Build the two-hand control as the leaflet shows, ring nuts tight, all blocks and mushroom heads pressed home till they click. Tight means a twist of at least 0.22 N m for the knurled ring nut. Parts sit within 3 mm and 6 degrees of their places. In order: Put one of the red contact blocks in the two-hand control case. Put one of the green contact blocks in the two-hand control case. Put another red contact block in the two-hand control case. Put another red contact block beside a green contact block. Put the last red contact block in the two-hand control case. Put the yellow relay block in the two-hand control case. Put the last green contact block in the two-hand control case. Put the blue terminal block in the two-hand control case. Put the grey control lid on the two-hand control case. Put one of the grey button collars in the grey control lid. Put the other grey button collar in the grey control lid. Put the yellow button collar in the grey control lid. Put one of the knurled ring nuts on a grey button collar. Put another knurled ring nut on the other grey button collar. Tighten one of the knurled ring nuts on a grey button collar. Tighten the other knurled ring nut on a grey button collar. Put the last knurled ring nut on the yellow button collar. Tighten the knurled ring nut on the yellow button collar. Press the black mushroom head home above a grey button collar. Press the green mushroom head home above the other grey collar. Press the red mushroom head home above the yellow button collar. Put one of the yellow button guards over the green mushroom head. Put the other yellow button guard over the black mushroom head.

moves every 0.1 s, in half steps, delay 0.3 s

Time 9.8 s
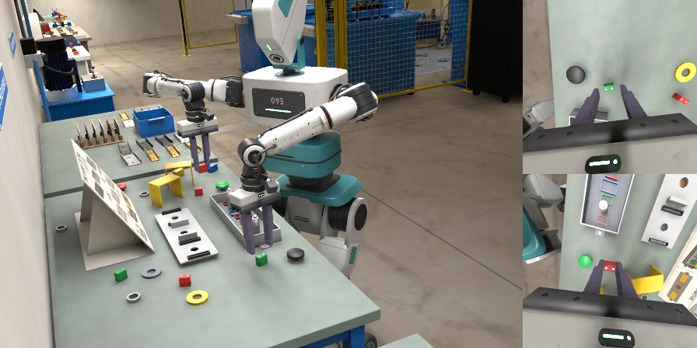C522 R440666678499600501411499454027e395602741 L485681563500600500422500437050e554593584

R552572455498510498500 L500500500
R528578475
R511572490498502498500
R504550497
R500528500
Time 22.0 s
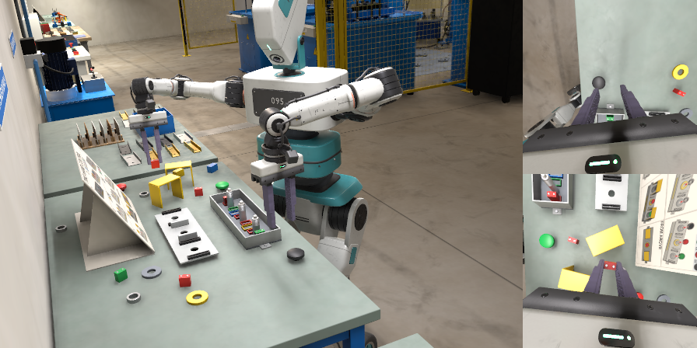C522 R397662691506597475404499472027e412615779 L500662560500600500416500446050e570584586

R586500431500496498500e462472427
R586500431499496496500e463466421
R586500429498496498500e467464408
R588500429498496498500
R586500431500496498500
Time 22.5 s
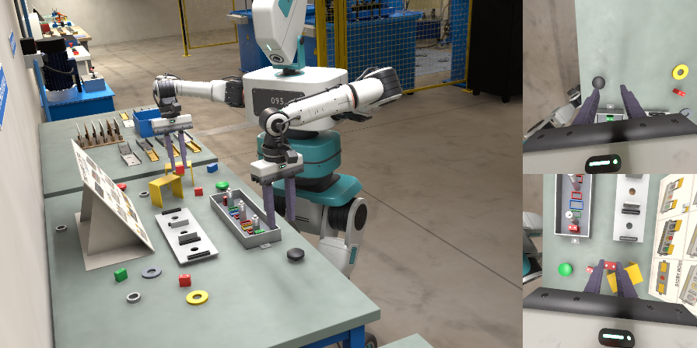C522 R419662674507597476405499470027e401610763 L500662560500600500416500446050e570584586

R586500431500496498500
R586500429
R586500429498496498500e513468378
R586506431
R583518434498496498500
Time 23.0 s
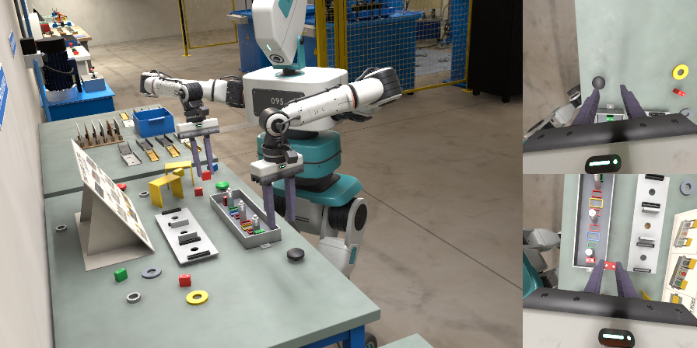C522 R445662653508597477406500466027e395600732 L500662560500600500416500446050e570584586

R570544444
R547576462498498498500
R525588478e511538458
R509578491
R500556498500498500500
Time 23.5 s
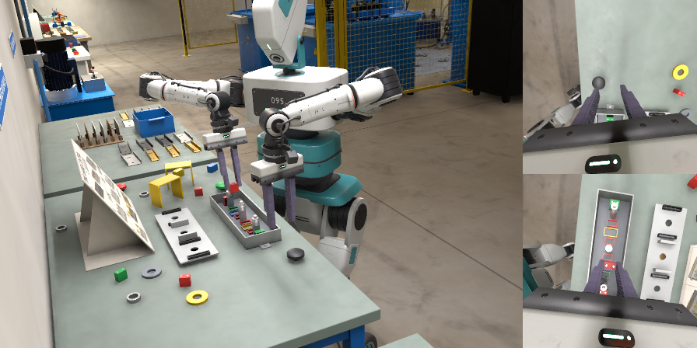C522 R467669636509597476407500463027e401596700 L500662560500600500416500446050e570584586

R498534502
R500518500
hold
hold
R498500500
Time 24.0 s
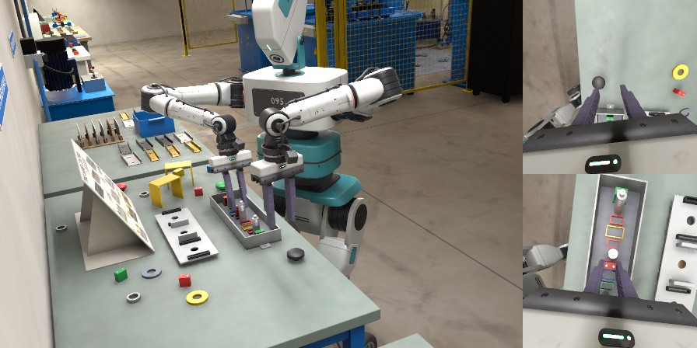C522 R469685635510597476407500462027e402605694 L500662560500600500416500446050e570584586

hold
hold
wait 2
R500502500502502502500
R498504500505502503500
R498508500
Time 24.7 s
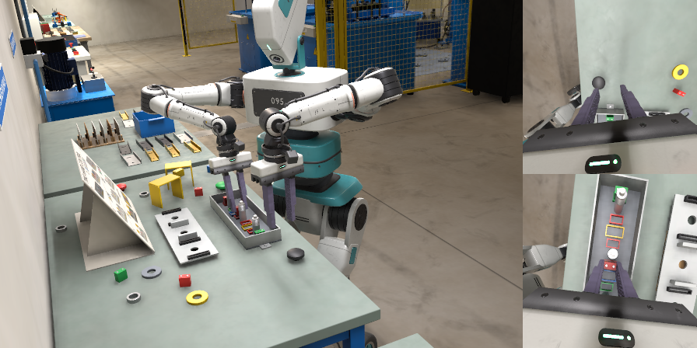C522 R469686635510597476407500462027e402605694 L500662560500600500416500446050e570584586

R500510500
R498510500
R498512502
R500514502
R504520499
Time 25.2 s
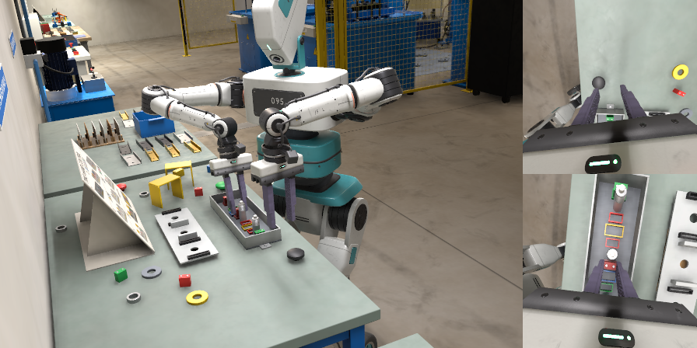C522 R468688634508597478407500463027e403606692 L500662560500600500416500446050e570584586

R502522500
R500520502
R498508502
R498496502
R500494502
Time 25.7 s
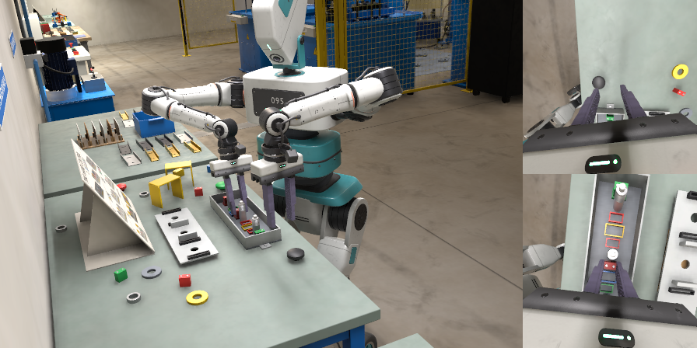C522 R469688634508597477407499463027e403607692 L500662561500600500416500446050e570584586

hold
hold
hold
R500492502502500502512
hold
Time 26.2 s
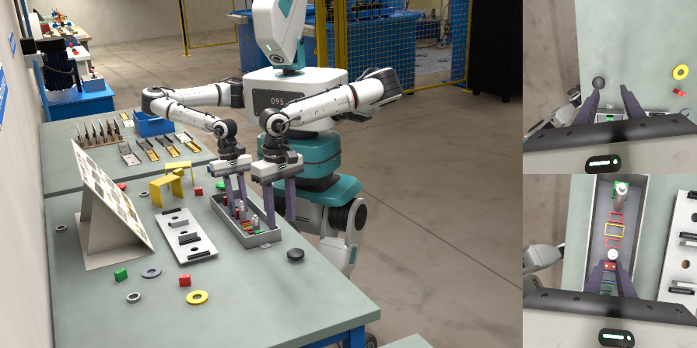C522 R469688634509597478407500463027e403607692 L500662560500600500416500446050e570585586

hold
hold
R498496500
R498470500
R495440507500498500500e495462519
R480430530502490500500
